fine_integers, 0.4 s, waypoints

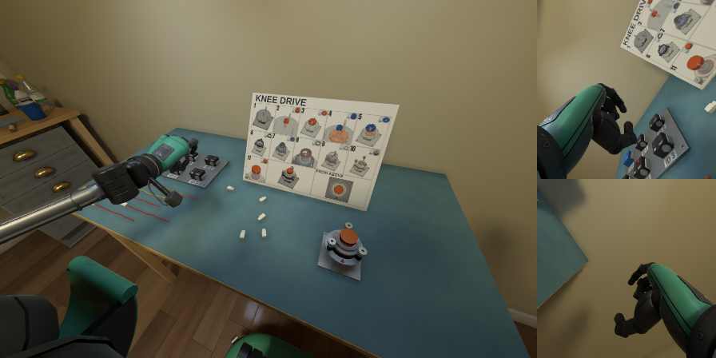R 472 -425 136, 61 -33 -72, 79 23 57, 39, tips 15 9 115, 15 84 116, 6 43 74, -10 40 66, -21 39 60. L 457 435 141, 63 34 -70, -78 24 -58, 9, tips 18 -30 107, 18 -64 108, 6 -44 74, -10 -40 66, -21 -39 59. Base. Head 22 36. Camera 135 32 452, 67 30 -68, 37 -93 -5
47187,-42475,13567,15799,17872,2194,3929,1513,949,11531,1481,8420,11643,645,4337,7386,-981,4002,6595,-2131,3888,5969,45684,43473,14133,-15576,17755,-2213,891,1762,-2993,10666,1757,-6390,10803,574,-4377,7408,-1024,-4034,6608,-2148,-3885,5940,0,0,0,3839,6270

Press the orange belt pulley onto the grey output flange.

45500,-43804,13550,15740,17869,2195,3892,1483,1016,11525,1482,8431,11645,646,4338,7394,-1005,3971,6599,-2076,3891,5900,45716,43509,14074,-15581,17758,-2201,870,1819,-2981,10659,1758,-6414,10797,570,-4381,7421,-1043,-4051,6549,-2120,-3886,5907,2,1,3,3832,6270
